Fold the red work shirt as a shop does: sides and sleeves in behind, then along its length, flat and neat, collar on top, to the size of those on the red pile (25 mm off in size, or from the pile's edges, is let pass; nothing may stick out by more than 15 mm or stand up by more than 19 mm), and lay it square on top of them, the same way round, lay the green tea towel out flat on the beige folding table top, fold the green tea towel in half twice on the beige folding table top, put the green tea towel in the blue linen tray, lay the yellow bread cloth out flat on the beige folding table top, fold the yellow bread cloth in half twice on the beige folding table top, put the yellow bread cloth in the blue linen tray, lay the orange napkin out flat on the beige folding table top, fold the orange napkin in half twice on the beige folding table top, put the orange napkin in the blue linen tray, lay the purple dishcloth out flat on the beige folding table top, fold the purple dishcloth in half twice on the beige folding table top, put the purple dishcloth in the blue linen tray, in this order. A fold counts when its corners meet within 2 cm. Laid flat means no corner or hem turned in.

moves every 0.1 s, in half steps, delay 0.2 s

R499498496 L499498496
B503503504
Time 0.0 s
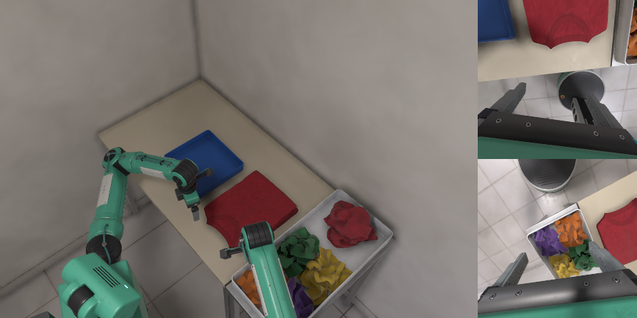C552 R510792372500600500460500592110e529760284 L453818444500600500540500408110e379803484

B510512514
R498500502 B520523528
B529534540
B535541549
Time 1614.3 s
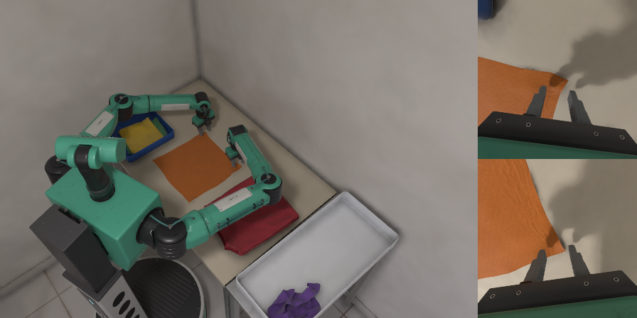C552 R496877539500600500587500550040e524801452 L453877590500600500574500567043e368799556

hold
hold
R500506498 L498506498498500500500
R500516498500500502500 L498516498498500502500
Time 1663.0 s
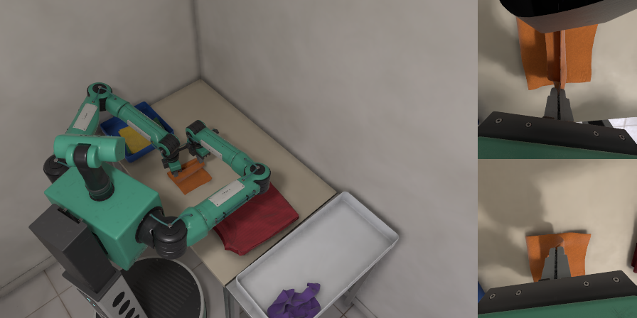C552 R452865533500600501568500427002e514802464 L424867515500600500540500408002e348789561

R500498498
hold
hold
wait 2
R498498498
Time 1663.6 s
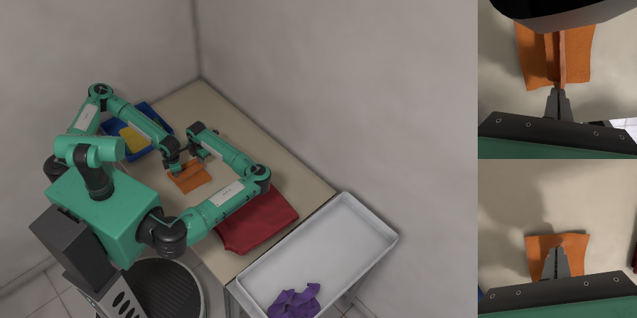C552 R452866533500600501568500427002e514802464 L425868515500600500539500408002e348789561

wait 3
R502500498 L501500496
R501502496 L503502495
R505506491 L505506491500502500500
R506508487 L507508489500504500500
R510512485 L508512485500504500500
R510514485 L510514483500506500500
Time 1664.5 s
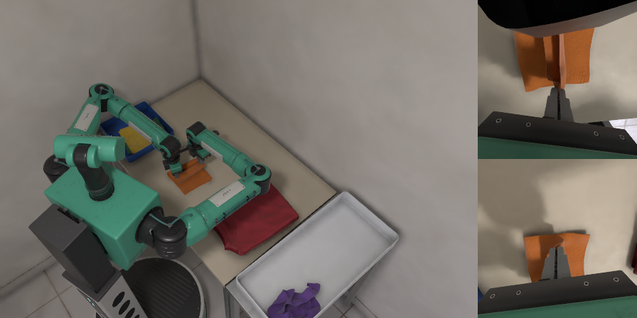C552 R453867532500600501568500427002e515803463 L426869514500600500538500408002e350790561

R512516484 L512516482500506500500
R512516484 L512516482500506500500
R512516482 L512516482500504500500
R512514482 L510516483500504500500
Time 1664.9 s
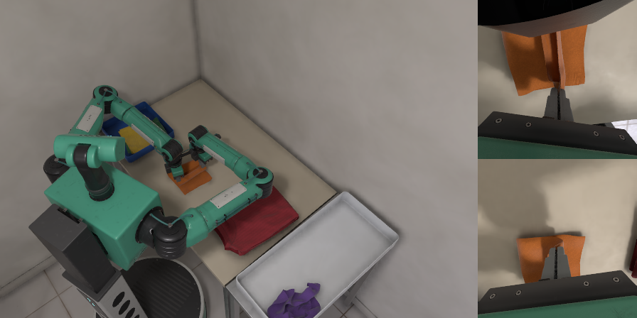C552 R455870530500600501568500427002e516804461 L428872511500600500535500406002e353792560

R510516483 L510516483500506500500
R510516483 L510516485500506500500
R508514485 L510514485500504500500
R509510489 L508512487
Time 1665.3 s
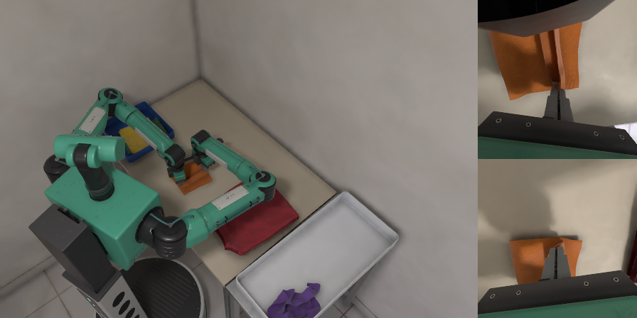C552 R457874526500600501568500427002e519806457 L430876507499600500531500405002e359795559

R505508491 L505508491500502500500
R501504494 L501504496
R499500496
hold
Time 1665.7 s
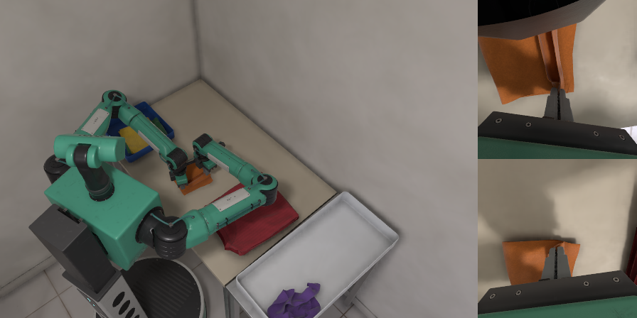C552 R459877524500600501568500427002e520807455 L432879505499600500530500405002e361797558

hold
R498498498500500500514 L500498498500502500515
L500498498500502500514
hold
R500498500
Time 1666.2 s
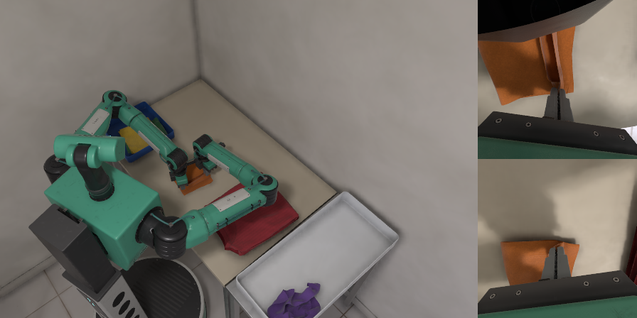C552 R459877524500600501568500427005e520807455 L432879505499600500529500404006e361797558

hold
L498500498
hold
hold
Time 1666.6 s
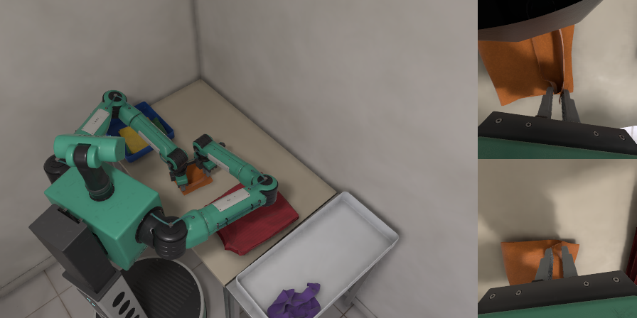C552 R459877524500600501568500427016e520807455 L432879505499600500529500404016e361797558

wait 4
L498498500
hold
L498498498
hold
hold
R499498496 L499498496
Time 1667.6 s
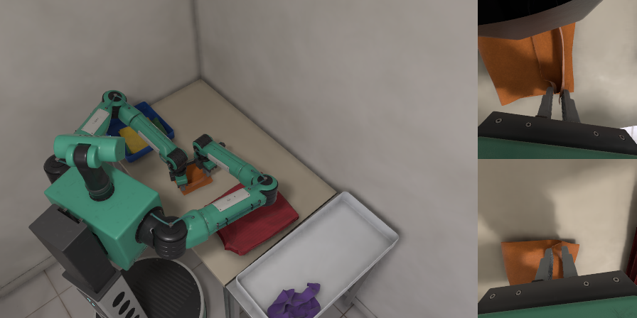C552 R459877524500600501568500427016e520807455 L432879505499600500529500404016e361797558

R501498494 L501498494
R505494491 L503494490
R507490491500500500504 L502490486500500500504
R507484491 L500484486
R505478491 L500480488500500500497
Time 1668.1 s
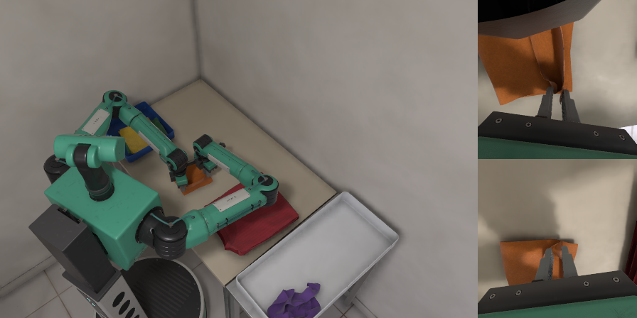C552 R460876523500600501568500427016e521807454 L432878504499600500529500404016e362797558

R505476493 L501476490
R503476495 L501474492
R504476497 L499474494
R502474498 L497474494500500500504
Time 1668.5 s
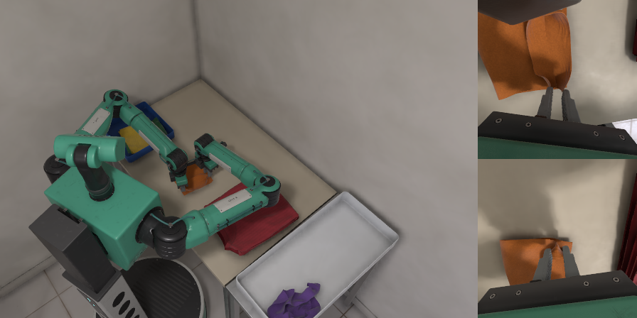C552 R461872521500600501568500427020e523805452 L433874502499600500529500404017e363794558

R502472498 L497474496e502480500
R502474500500500500505 L500474498
R502478500 L499476496
R502480500500500500497 L500480498
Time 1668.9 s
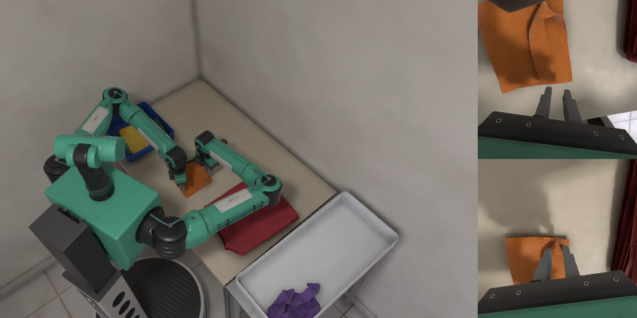C552 R462867521500600501568500427020e523803452 L433869501499600500529500404021e363791558

R500486500 L498486498
R500492500 L498490498
R500496498
hold
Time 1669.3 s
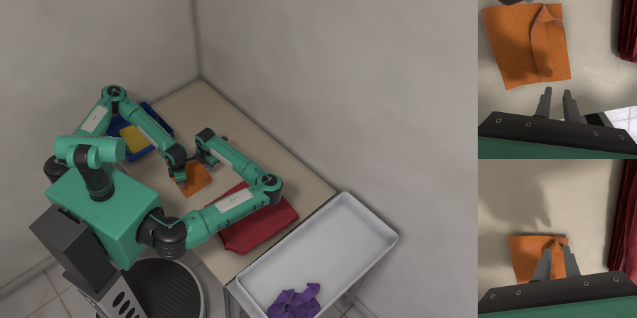C552 R462864522500600501568501427022e524801452 L433866501499600500529500404021e363789558

hold
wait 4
R496504499498500500507 L498500498502496498507
R492512499498502502524 L498504498502492498520
R488522498495504507500 L495512497500486500500
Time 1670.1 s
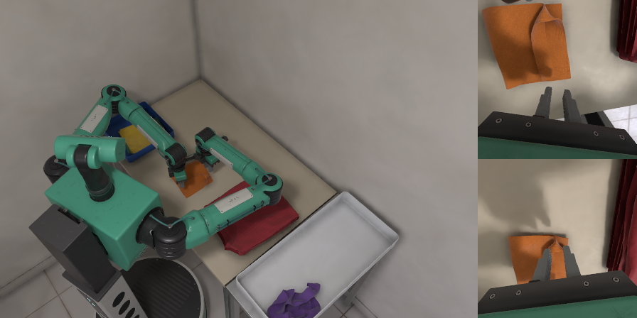C552 R463863522500600500568500427022e524801452 L433865501499600500529500404021e363788558

R486530498493504509517 L495518497500480500514
R484536498493504509500 L495520497500478500500
R481534496493504507507e489520508 L497518496500478500505
R485526496495504507500 L497512496500482500500
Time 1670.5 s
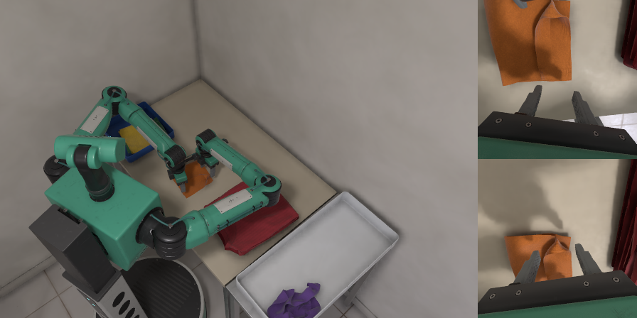C552 R460870522494600496566501425063e522806453 L432869501500600501542501409055e363791558

R490516497497502505500 L497508496500488500500
R496508499498502502500
hold
hold
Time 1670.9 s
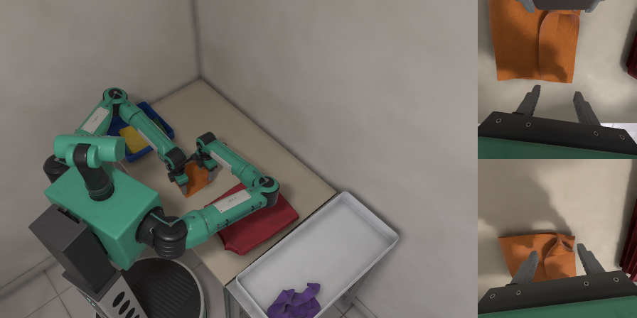C552 R458874521491599493564500423070e521808454 L432871500500600500550501414060e363793558

hold
R498508498500500500505
R498516498500500500504
R498520498
R498518500
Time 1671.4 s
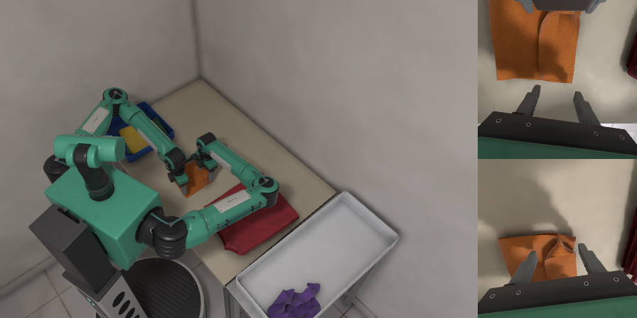C552 R458876521491599493564500423074e521809454 L432871500500600500550500413060e363793558

hold
R498502498
hold
hold
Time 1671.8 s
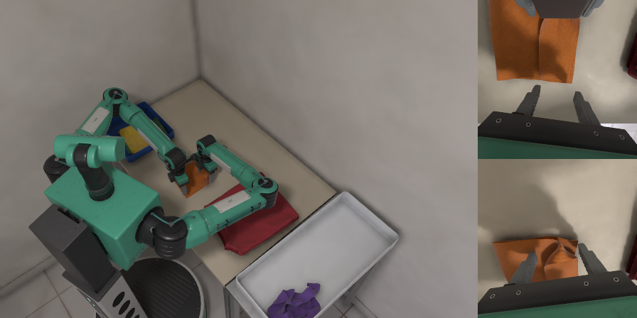C552 R457879521491599493564500423074e520811454 L432871500500600500550500413060e363793558

hold
hold
R500498498500500500491
hold
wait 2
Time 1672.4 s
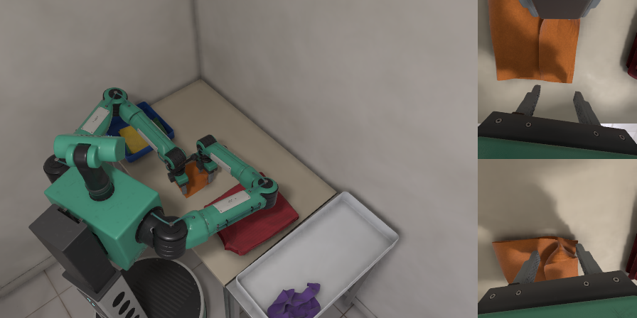C552 R458879521491599493564500423065e520811454 L432871500500600500550500413060e363793558

R498498500500500500491
hold
hold
hold
R500500498500500500492
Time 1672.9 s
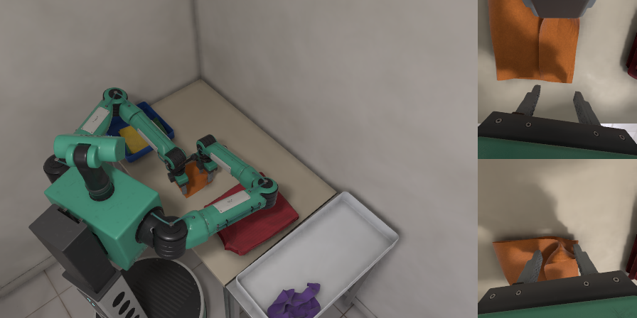C552 R457879522491599493564500423056e520811454 L432871500500600500550500413060e363793558

hold
hold
hold
R498498498500500500491
hold
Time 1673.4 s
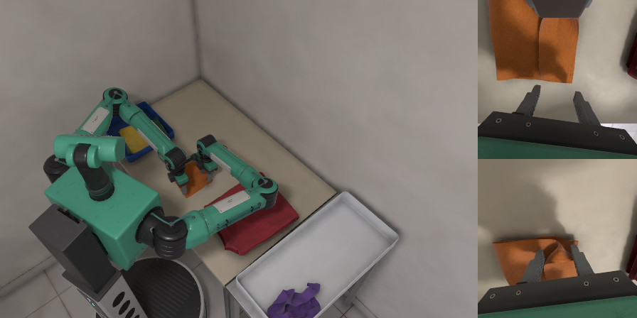C552 R458879521490599492564500423048e520811454 L432871500500600500550500413060e363793558

hold
hold
R500498498502500500490
hold
hold
